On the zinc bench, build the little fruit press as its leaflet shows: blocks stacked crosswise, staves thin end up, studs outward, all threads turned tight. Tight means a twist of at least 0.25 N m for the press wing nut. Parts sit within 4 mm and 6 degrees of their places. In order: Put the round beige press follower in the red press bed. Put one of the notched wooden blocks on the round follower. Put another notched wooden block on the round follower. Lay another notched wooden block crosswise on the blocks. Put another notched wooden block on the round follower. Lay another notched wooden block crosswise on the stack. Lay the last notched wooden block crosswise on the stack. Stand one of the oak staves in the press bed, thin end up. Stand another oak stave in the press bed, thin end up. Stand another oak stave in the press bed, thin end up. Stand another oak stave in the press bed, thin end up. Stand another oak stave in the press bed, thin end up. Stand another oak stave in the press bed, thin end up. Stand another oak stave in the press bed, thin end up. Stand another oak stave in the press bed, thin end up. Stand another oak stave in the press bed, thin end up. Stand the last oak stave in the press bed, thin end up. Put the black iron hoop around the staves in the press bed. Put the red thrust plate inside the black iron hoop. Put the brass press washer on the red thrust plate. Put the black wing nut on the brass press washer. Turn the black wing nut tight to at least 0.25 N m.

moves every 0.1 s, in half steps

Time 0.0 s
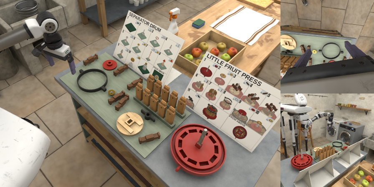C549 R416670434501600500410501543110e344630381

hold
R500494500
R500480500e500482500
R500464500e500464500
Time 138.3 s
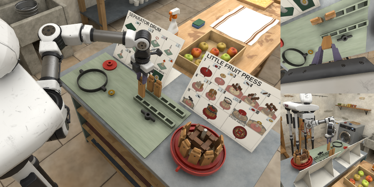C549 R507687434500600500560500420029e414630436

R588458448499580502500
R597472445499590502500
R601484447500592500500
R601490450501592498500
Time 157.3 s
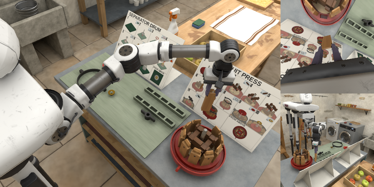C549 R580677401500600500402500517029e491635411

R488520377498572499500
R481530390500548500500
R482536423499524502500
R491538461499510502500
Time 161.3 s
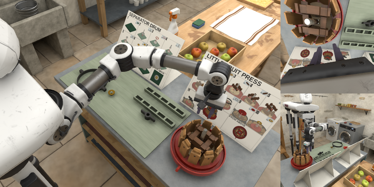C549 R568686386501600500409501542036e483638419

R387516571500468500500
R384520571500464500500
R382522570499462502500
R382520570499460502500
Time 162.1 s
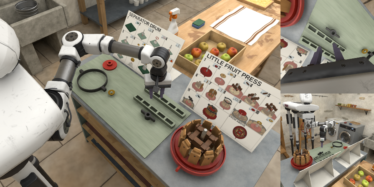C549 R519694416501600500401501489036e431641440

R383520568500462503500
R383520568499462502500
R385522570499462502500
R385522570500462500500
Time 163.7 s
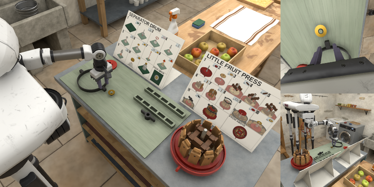C549 R453720456500600500432500427036e370654421

hold
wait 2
R500514500
R500528500
R500532500
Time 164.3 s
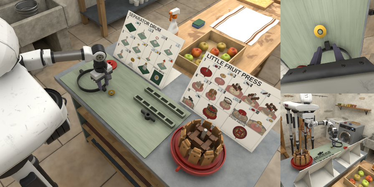C549 R453723456500600500432500427036e370656421

R500530500
R498526499
R500520500
R500512500
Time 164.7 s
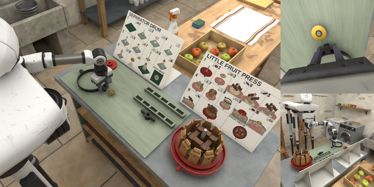C549 R453729456500600500432500426036e370658421

hold
hold
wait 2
R500500500498502499478
hold
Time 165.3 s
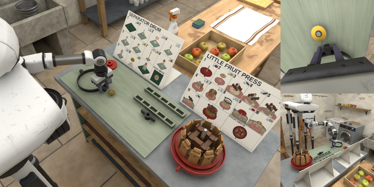C549 R453729456500600500432500427036e370659421

R500500500500500500500
hold
hold
hold
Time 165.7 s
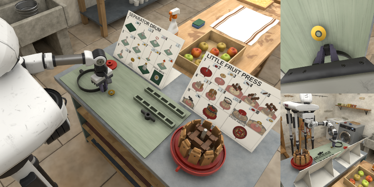C549 R453729456500600500432500427018e370659421

R499486502
R498464503
R492440507500500500495
R487422511
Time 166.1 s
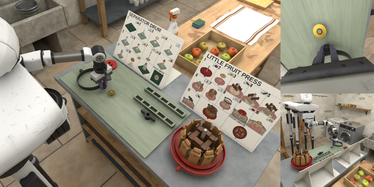C549 R453723457500600500432500427018e370655420

R481416516
R477418521
R474422526
R469426529e493472490
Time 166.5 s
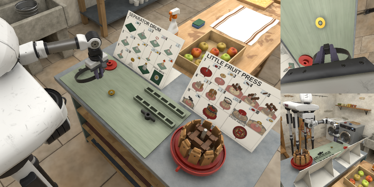C549 R448705461500600499432500427018e368646418

R464430533
R460434538
R457438543
R453446545502500501507
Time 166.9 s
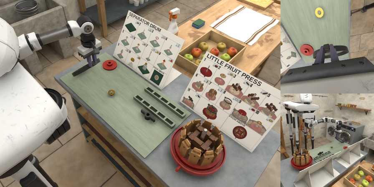C549 R440691468501600499432500427018e366641416

R449450547502500501505
R446454550
R450464545
R460476538
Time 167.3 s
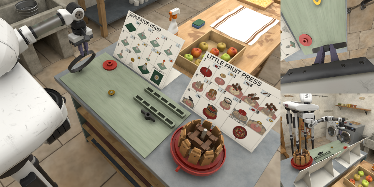C549 R429682478501600500432500427018e366638415

R475486524
R489494512
hold
hold
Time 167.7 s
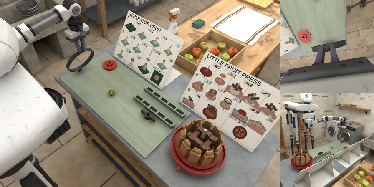C549 R426680482500600500432500427018e366637415

hold
hold
hold
R498500499500500500490
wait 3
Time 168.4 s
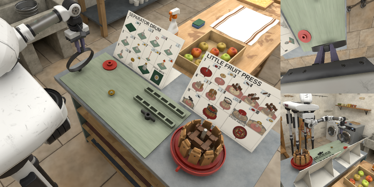C549 R426680481501600500432500427018e366637415

hold
hold
R500490500
R500476500
R502462501
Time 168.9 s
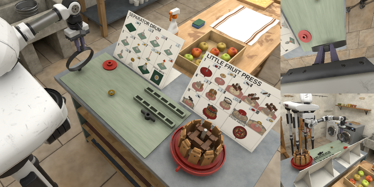C549 R426678482501600499432500427018e366636415

R500460500
R500470500
R500484500
hold
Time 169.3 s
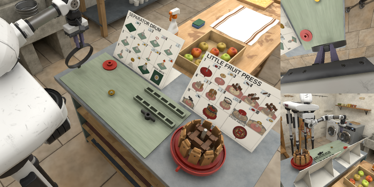C549 R426673482501600499432500427018e367633415

hold
R510474490
R525452479502500504500
R553442457503500502500
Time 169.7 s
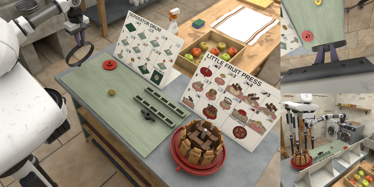C549 R430667479500600500432500427018e368631415

R578448438
R593458424
R598466420
R599474419500502500500
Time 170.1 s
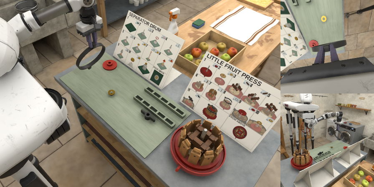C549 R449659462500600500432500427018e373624416

R600478417
R600480417
R602482418502502501500
R602484418e563462519
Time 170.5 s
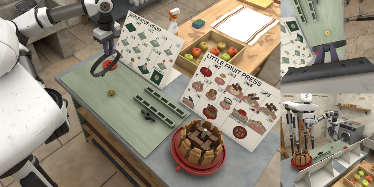C549 R471656445499600500431499428018e384618420

R603484417501502498500e572478527
R602484418e580494536
R602484418500502500500e591494534
R602482418e601500534
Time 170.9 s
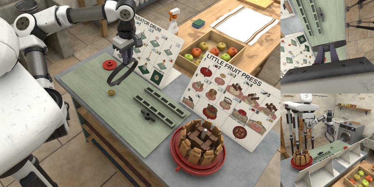C549 R492653427500600499430499428018e401615427

R600482417
R600484417501502498500e608490515
R599484419e616498510
R601484420503502500500e619494500
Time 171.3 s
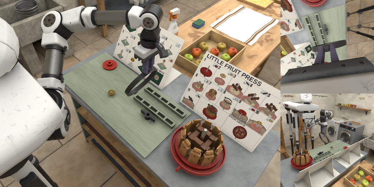C549 R513650409500600499430499429018e425614431

R602484418e623496491
R602484418500502500500e626504483
R600484417500502500500
R600486417
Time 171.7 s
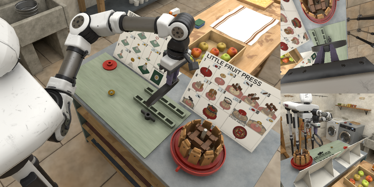C549 R535647392499600499429499429018e451613427

R600488417501502498500
R597492422
R589496429
R568502448
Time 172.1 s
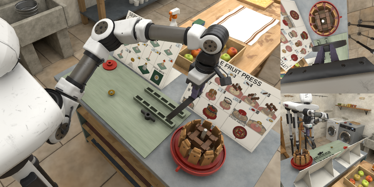C549 R554646375500600499428499430018e473611415

R542506466
R519504487
hold
hold
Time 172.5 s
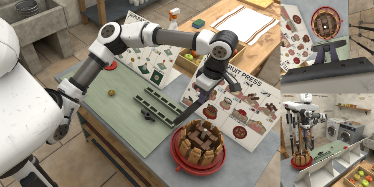C549 R558648372500600499429500430018e479612411

hold
R498496499
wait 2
R500496500502500501500
hold
R500498500
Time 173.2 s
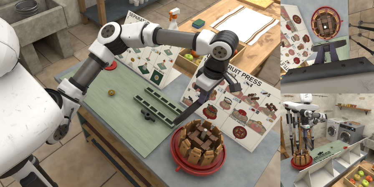C549 R558648372500600499429500430018e479612411

R506506492
R515516483
R520520480
R520520480
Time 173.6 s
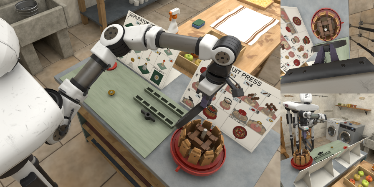C549 R561651370500600500429500430018e482614409

R517516480500502500500
R516514482
R523516475
R531520468
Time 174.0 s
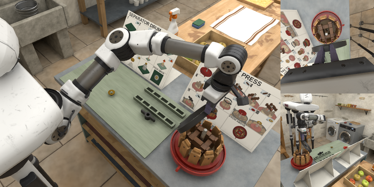C549 R565655365499600500428500431018e487615406

R537524463
R539530459
R539536459
R535540462
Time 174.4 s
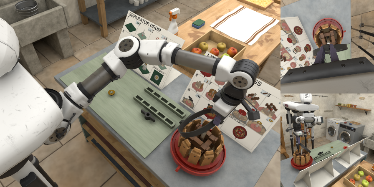C549 R573662357499600501428500431017e495619399

R533544465
R532548466
R530550470
R526554472
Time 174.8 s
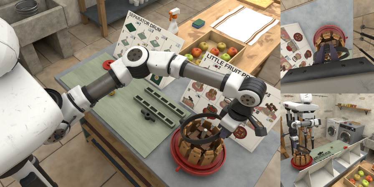C549 R579672350499600500428500431018e501625393

R522556477
R519558481
R512552487
R507544490
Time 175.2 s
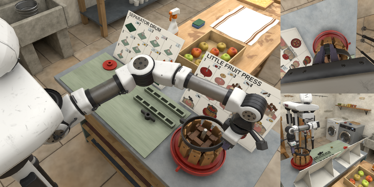C549 R583684346499600500428500431018e505631391

R504526495
hold
hold
hold
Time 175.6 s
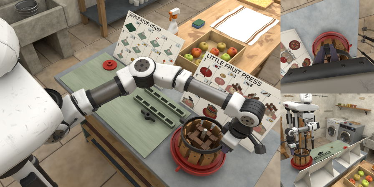C549 R584687346500600500428500431018e505633391

hold
R501500498
R504506498497498498500
R504510498
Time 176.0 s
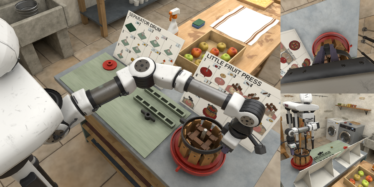C549 R584688346500600500428500430018e505633391

R504510498
R502510497
R502510497
R501512498
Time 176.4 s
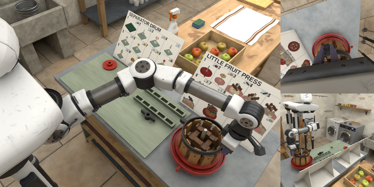C549 R585690345500600499428500430018e506634391

R501512498
R501510498
R501510498
R501510498
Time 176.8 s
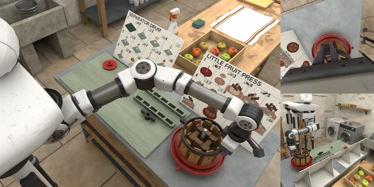C549 R585693345500600499428500430018e506635391

R501510498
R501510498
R501512498
R501508498
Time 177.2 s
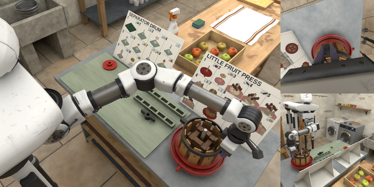C549 R585695345500600499428500430018e506637391

hold
hold
R500504500500500500528
hold
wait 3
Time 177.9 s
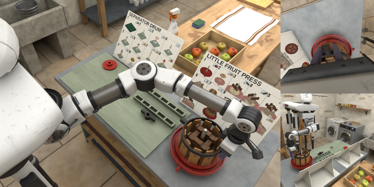C549 R585696345500600499428500430042e506637391

R500500500
R500488500
R500468500
R495446506
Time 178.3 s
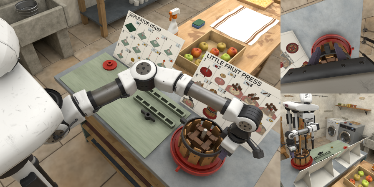C549 R585693345500600499428500430046e506636390

R487428518
R467430542
R441444574
R422466597
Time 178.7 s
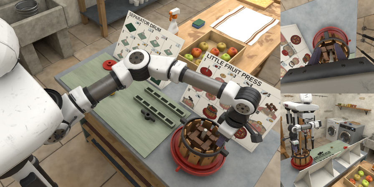C549 R578679353501600499428500430046e499628398

R416482605
R415496606
R415504606
R412510607
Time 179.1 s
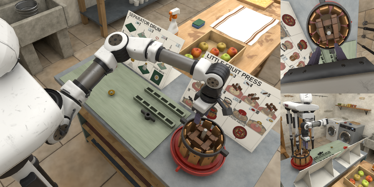C549 R561677376501600499428500430046e479625418

R412512607500498503500
R414514608
R415514606
R415514606
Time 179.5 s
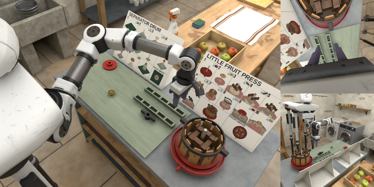C549 R543680399501600500429500430046e457626431

R413514605
R415514604
R416514605
R416514605
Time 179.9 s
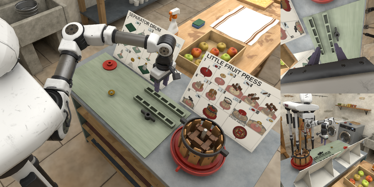C549 R525683421501600500429500430046e435629437

R415514606
R415514606
R415514606
R416514605
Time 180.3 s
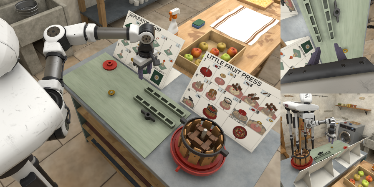C549 R507686444500600500429500430046e416633438

R416512605
R416512605
R416514605
R416516605
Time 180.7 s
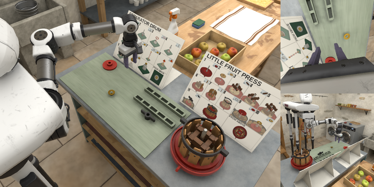C549 R489688466501600500429500430046e403637436

R416520605
R417526603
R417532603
R421544598500498500500
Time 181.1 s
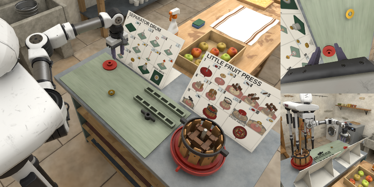C549 R471694488500600499429500430046e398641435

R426560595
R439578580
R456592557
R475588534
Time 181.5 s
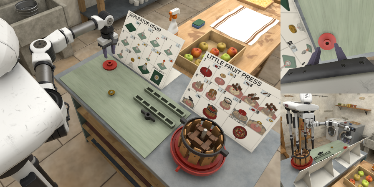C549 R458709505501600499430500429046e399650436

R491568516
R500540503
R501518498
hold
